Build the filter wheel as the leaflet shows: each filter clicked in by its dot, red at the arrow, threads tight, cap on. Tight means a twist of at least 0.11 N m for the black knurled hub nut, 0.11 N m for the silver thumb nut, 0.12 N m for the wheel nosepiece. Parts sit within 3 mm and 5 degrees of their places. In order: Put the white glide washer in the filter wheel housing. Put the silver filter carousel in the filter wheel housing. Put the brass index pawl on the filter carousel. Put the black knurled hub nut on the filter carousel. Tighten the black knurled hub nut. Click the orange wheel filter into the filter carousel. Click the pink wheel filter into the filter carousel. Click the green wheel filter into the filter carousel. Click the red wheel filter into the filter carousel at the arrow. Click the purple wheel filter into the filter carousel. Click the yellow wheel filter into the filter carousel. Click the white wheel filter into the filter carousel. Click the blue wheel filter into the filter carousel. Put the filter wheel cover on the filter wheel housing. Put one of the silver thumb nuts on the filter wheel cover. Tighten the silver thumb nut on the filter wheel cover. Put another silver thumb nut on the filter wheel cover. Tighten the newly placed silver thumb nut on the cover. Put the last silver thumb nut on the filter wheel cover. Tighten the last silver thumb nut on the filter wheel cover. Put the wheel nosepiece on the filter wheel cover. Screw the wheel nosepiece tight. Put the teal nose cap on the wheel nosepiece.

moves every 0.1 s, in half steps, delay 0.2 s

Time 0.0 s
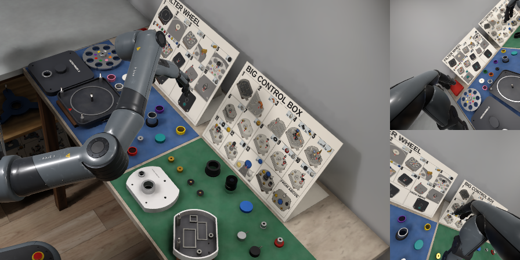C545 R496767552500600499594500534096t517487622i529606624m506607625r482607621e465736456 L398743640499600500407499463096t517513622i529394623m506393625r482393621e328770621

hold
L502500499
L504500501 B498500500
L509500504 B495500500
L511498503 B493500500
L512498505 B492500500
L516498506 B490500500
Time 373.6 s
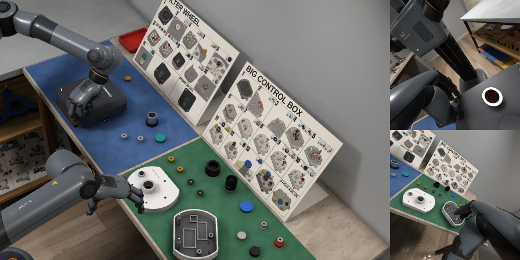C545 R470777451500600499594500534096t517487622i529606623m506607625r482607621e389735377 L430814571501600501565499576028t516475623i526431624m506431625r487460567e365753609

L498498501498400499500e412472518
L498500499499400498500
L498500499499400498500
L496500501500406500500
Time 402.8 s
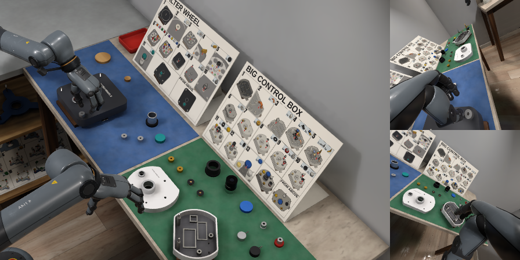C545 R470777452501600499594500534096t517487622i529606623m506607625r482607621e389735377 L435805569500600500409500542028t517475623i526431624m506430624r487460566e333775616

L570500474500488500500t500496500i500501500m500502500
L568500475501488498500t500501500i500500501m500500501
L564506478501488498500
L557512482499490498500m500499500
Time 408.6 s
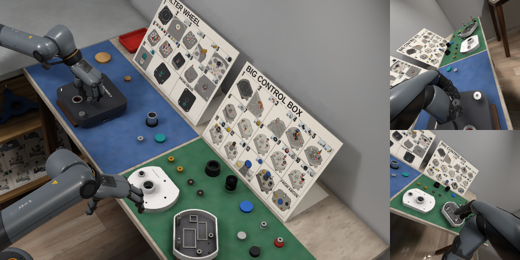C545 R470777452500600499594500534096t517487622i529606623m506607625r482607621e389735377 L432807583500600501407499537013t517469623i525440625m506439624r487459562e324769616

L446500538501506502500t500496499i500503499r500500499
L450500535501506502500t500497499m500501499r500501500
L457500533t500498499r500501502
L461500532499504502500i500502500
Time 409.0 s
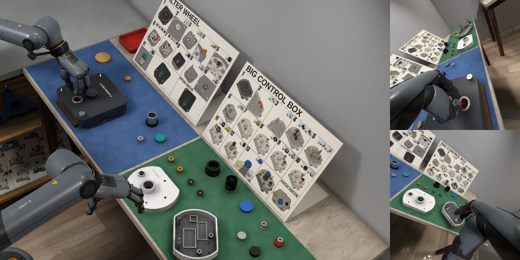C545 R470777452500600499594500534096t517487622i529606623m506607625r482607621e389735377 L420807592500600501409499541013t517469624i525440625m506439625r487458559e310757613

L464500529r500500503
L467502524501502502500t501495499i500503499r500500501
L474504520501502502500m500502500
L480504518500502500500r500500498
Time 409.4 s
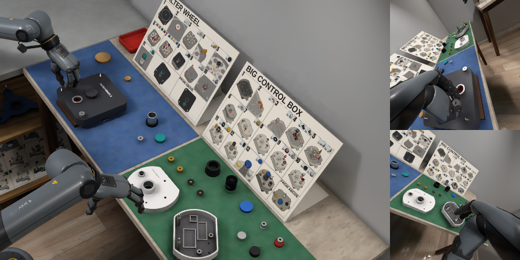C545 R470777452500600499594500534096t517487622i529606623m506607625r482607621e389735377 L411807599500600500410500544014t517469623i525440625m506439624r487459562e302766611

L487508512500502500500t501495499
L491510507
L497510503t500496499m500501499
L501508502t500497499
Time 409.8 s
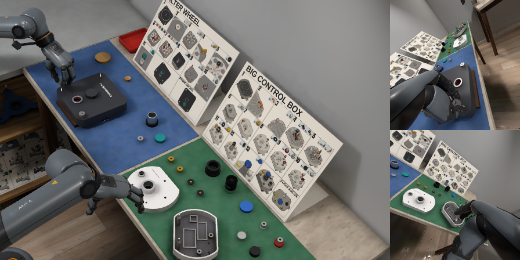C545 R470777452500600499594500534096t517487622i529606623m506607625r482607621e389735377 L406808602500600501411500546013t517469623i525440625m506439625r487459561e298771609

Li500502500r500500501
L500500500
Lt501496499
Li500503499
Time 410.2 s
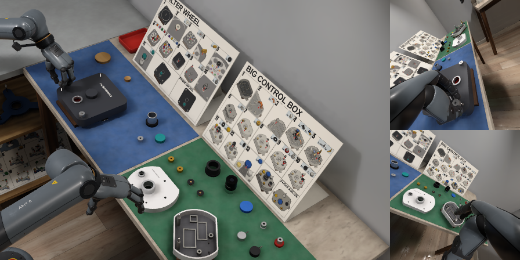C545 R470777452501600499594500534096t517487622i529606623m506607625r482607621e389735377 L406810603499600501411499546013t517469623i525440625m506439624r487459561e298771609

hold
L499500496
L500498494
L500498494
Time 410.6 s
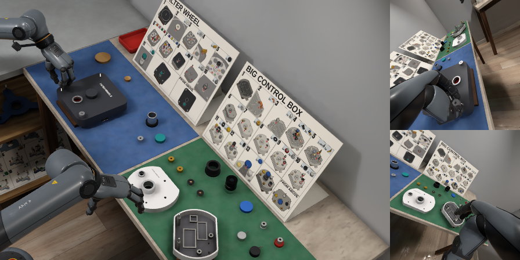C545 R470777452501600499594500534096t517487622i529606623m506607625r482607621e389735377 L406810603499600501411499546013t517469623i525440625m506439624r487459561e298771609

L500498494
hold
hold
hold
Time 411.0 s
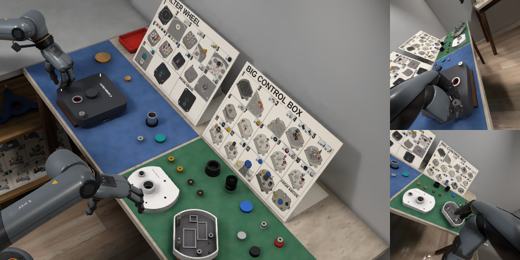C545 R470777452501600499594500534096t517487622i529606623m506607625r482607621e389735377 L406809601499600501411499546013t517469623i525440625m506439624r487459561e298771609

hold
L499500498
hold
L499502498
hold
L500502500
L500502500
L500502500
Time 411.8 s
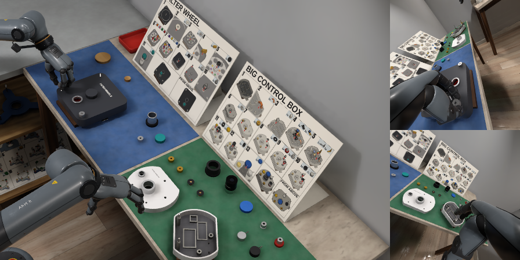C545 R470777452501600499594500534096t517487622i529606623m506607625r482607621e389735377 L406810601499600501411499546013t517469623i525440625m506439624r487459561e298772609

L500504500
hold
L498504501
L500504500
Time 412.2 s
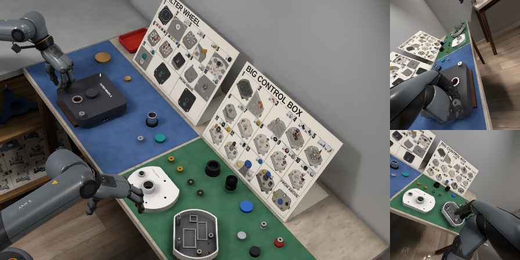C545 R470777452501600499594500534096t517487622i529606623m506607625r482607621e389735377 L406810601499600501411499546013t517469623i525440625m506439624r487459561e298772609

L500504500
L500504500
L498504501
L500504500
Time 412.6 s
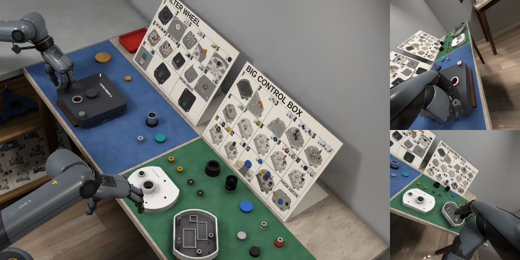C545 R470777452501600499594500534096t517487622i529606623m506607625r482607621e389735377 L406811601499600501411499546013t517469623i525440625m506439624r487459561e298772609

L500504500
hold
L500502500
hold
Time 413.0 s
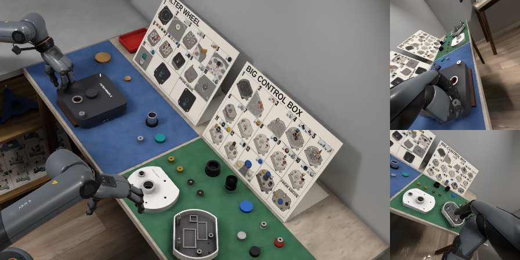C545 R470777452501600499594500534096t517487622i529606623m506607625r482607621e389735377 L406812601499600501411499546013t517469623i525440625m506439624r487459561e298772609

hold
hold
Lt500498500i500501500m500501500
Lt500499500i500501500m500501500
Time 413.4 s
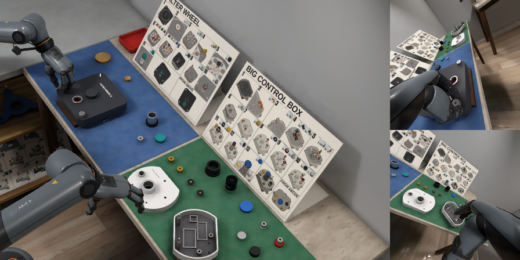C545 R470777452501600499594500534096t517487622i529606623m506607625r482607621e389735377 L406812601499600501411499546013t517469623i525440625m506439624r487459561e298772609

Lt500501500i500499500m500499500
Lt500502500i500498500m500498500
Lt500502500i500497500m500497500
Lt500503500i500497500m500497500
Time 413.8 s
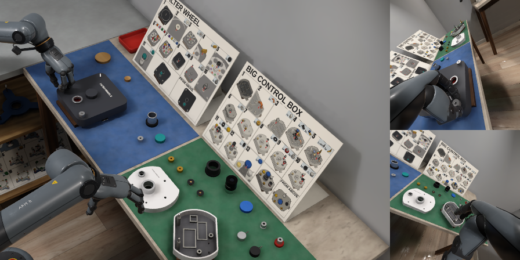C545 R470777452500600499594500534096t517487622i529606623m506607625r482607621e389735377 L406812601499600501411499546015t517470623i525439625m506438624r487459561e298772609

Lt500505500i501492500m500494500r500500502
Lt500503500r500501504
Lt500502500
Lr500500503
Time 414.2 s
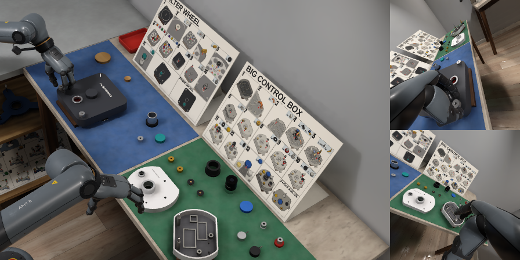C545 R470777452501600499594500534096t517487622i529606623m506607625r482607621e389735377 L406812601499600501411499546025t517475623i525433625m506433624r487459563e298772609

hold
Lr500500501
L500500500500496500500
L500500500500486500500
L500500500500474500500
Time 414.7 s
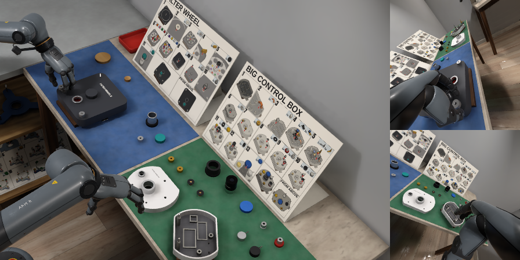C545 R470777452501600499594500534096t517487622i529606623m506607625r482607621e389735377 L406812601499600501411499545029t516475623i526430625m506431624r487460566e298772609

L500500500500462500500
L500502500500450500500
L501502502500440500500
L502500499500434500500
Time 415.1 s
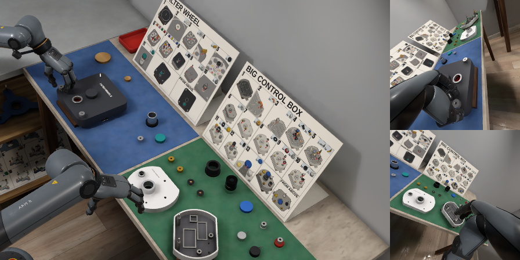C545 R470777452500600499594500534096t517487622i529606623m506607625r482607621e389735377 L406812601499600500403499524029t516476623i526430625m506431624r487460566e295772607

L501500498500432500500
L500500500502440499500e504460505
L499500504502452499500e505410505
L500500500500464500500e515388502
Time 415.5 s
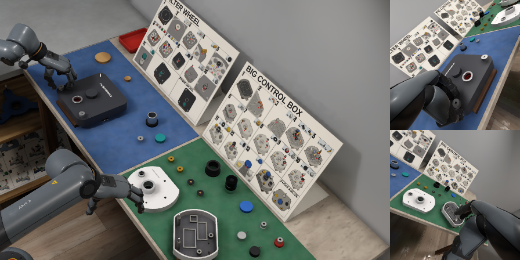C545 R470777452500600499594500534096t517487622i529606623m506607625r482607621e389735377 L406812601499600500403499475029t516476623i526430625m506431624r487460566e293771606

L501502496500468500500e525402499
L501502498500464500500e531428500
L504502499498458501500e537458504
L504500501500462500500e533478507
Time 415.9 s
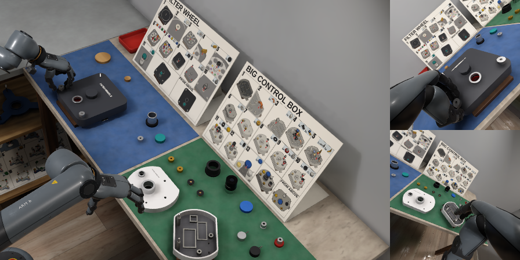C545 R470777451501600499594500534096t517487622i529606623m506607625r482607621e389735377 L406813601499600500414499449029t516476623i526430625m506431624r487460566e296751607

L502500501500472500500
L501500502500482500500
hold
hold
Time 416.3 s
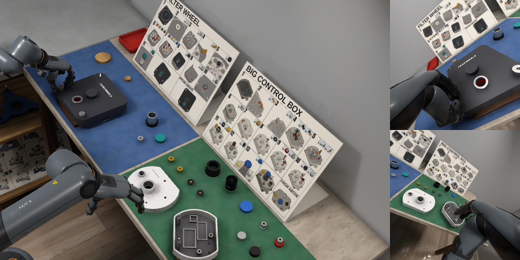C545 R470777452500600499594500534096t517487622i529606623m506607625r482607621e389735377 L407813601499600499429499430029t516476623i526430625m506431624r487460566e302745608

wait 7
Lt500495500i499507499m500505500
Lt500489500m500511500
Li499507499m500507500
Lt500501500i500505500m500505500
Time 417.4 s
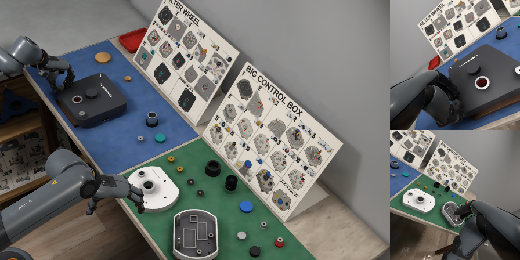C545 R470777452501600499594500534096t517487622i529606623m506607625r482607621e389735377 L407813601499600499430499428026t517475623i525432625m506432624r487460566e303744608

Lm500501500
Lt501497499i500499500
Lt501491499i500500499m500502499r500500499
Lt501488497i500502499m500504498r500500497
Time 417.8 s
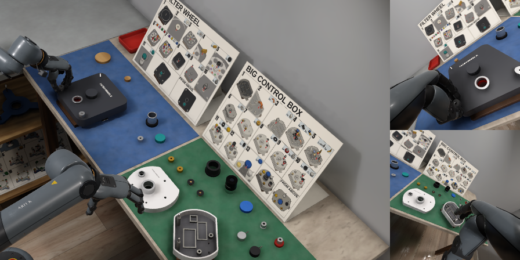C545 R470777451501600499594500534096t517487622i529606623m506607625r482607621e389735377 L407813601499600499430499428016t516472624i525439625m506439625r487460566e303744608

L500500500t501487497i500503499m500505498
Lr500500497
L501500502500506500500i500503499r500500497
L501500502500514500500r500500497
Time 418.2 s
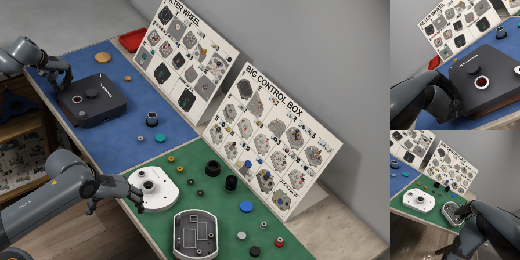C545 R470777451501600499594500534096t517487622i529606623m506607625r482607621e389735377 L407813601499600499430499428013t517469624i525439624m506440625r487460564e303744608

L501498502500526500500r500500497
L501498502500542500500e467524495
L501500502500554500500r500499497e463538494
L501500502500564500500e463546494
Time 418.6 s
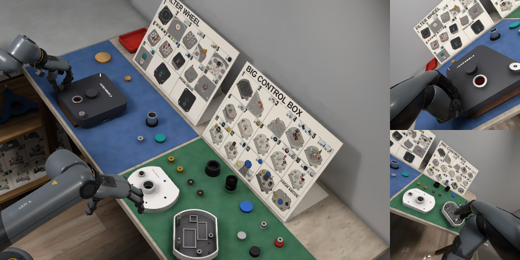C545 R470777451501600499594500534096t517487622i529606623m506607625r482607621e389735377 L406813601499600500423499436012t517468624i525440624m506440625r487460560e301745607

L499500502500572500500e472550495
L501500502499574498500r500499499e485538498
L501502502499574498500
L501502504500574500500
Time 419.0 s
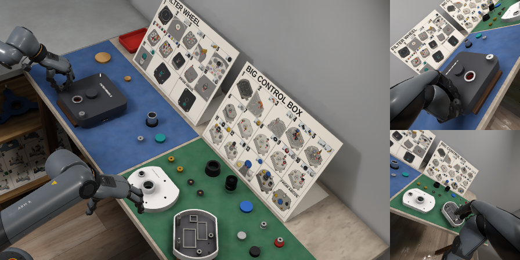C545 R470777451501600499594500534096t517487622i529606623m506607625r482607621e389735377 L406813601498600501403498477012t518468624i525439624m506440625r487459557e294754606

L501502504498574501500
L502502501498574501500
L502502501500574500500
L502502501500574500500t498490497r500499499
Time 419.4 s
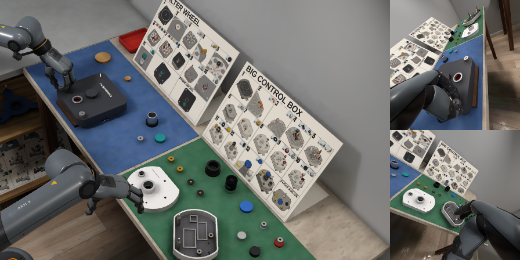C545 R470777451501600499594500534096t517487622i529606623m506607625r482607621e389735377 L406813602498600501405498531012t518468624i525439624m506440625r487458557e296755608

L502502501498574501500
L503500503498574501500e609372482
L504498505500572500500e614392470
L506500500500574500500
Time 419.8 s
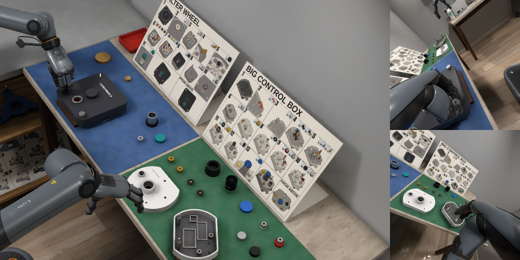C545 R469777452501600499594500534096t517487622i529606623m506607625r482607621e389735377 L406813602499600502436498577012t517468624i525440624m506440624r486457556e309743610

L506500500498574499500
L506500500498574499500
L506500500500574500500e568502491
L506500498500574500500
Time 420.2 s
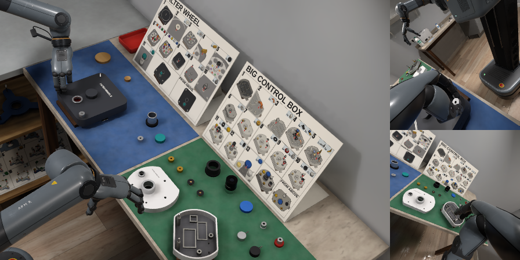C545 R470777451501600499594500534096t517487622i529606623m506607625r482607621e389735377 L406813602500600502485498599012t517467623i525438624m506439625r486457556e331728605

L506500498500574500500
L506500498500574500500
L506500498500574500500
L506500498500574500500
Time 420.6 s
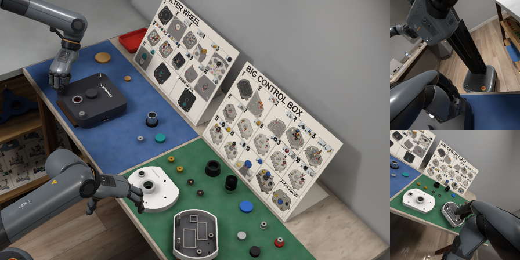C545 R470777452501600499594500534096t517487622i529606623m506607625r482607621e389735377 L407813602501600501538499592012t517467623i525438624m506439625r486457556e344728603

L504500499500574500500
L504500499500574500500
L503500497502568499500t499492498i500506499m500507497e510502497
L503500497502560499500e501504502
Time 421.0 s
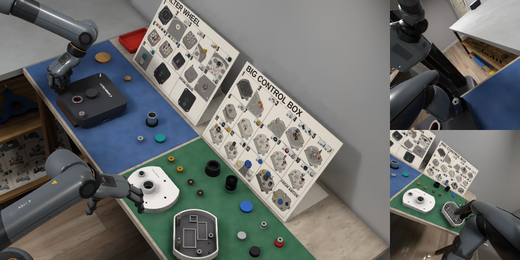C545 R470777452501600499594500534096t517487622i529606623m506607625r482607621e389735377 L407813602501600500581499559012t517466623i525438624m506439625r486457556e352728599

L501500498499548498500
L501500498500532500500
L503500497500518500500
L501500498500508500500
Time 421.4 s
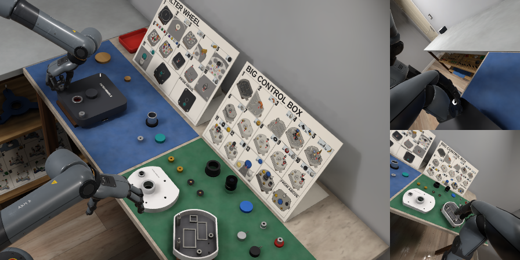C545 R470777452501600499594500534096t517487622i529606623m506607625r482607621e389735377 L407813602501600500598499519012t516467624i525439624m506439625r486457556e353728599

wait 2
Lt500493498i500503499m500505498
Lt500498499i500501499m500502499
Lt500501500i500499500m500499500
Lt500501500i500499500m500499500
Lt500502500i500498500m500498500
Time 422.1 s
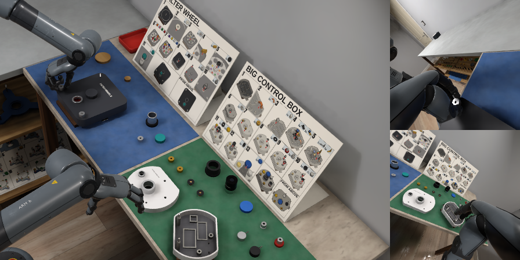C545 R470777452501600499594500534096t517487622i529606623m506607625r482607621e389735377 L407813602501600500599499510014t517468624i525438624m506438625r486457556e353728599

Lt500502500i500498500m500498500
Lt500506500i501495500m500494500r500501502
Lt500507500i501492500m500493500r500501505
L500500500i500495500r500501505
Lm500498500r500501505
Lr500501505
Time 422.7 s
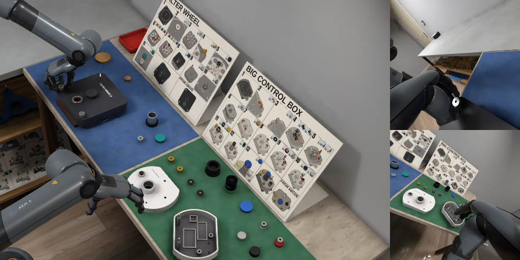C545 R470777451500600499594500534096t517487622i529606623m506607625r482607621e389735377 L408813602501600500599499510026t517474624i525432625m506432625r487458558e353728599

Li500501500r500501505
hold
hold
R500496500 L500502500
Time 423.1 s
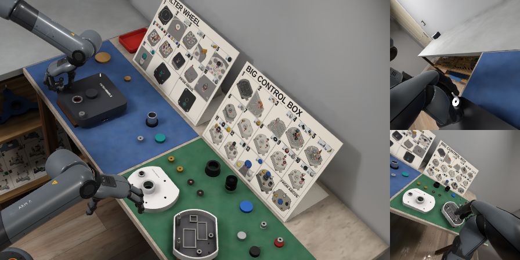C545 R470777451500600499594500534096t517487622i529606623m506607625r482607621e389735377 L408813602501600500599499510030t516476624i526430625m506430625r487459565e354728599

R500490500e500490500 Le502496501
R500480500e500480500 Le504492505
R500476500e500474500 Le504488507
R498478501e500476500 L498498501e504488505
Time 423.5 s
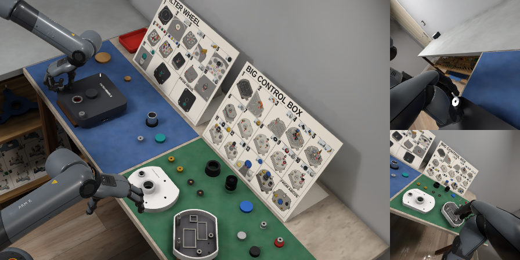C545 R470776452500600499594500534096t517487622i529606623m506607625r482607621e389734377 L408813602501600500599499510030t516477624i526430624m506430625r487459566e354728599

R498486501e500484500 Le501490502
hold
hold
L500498500500488500500
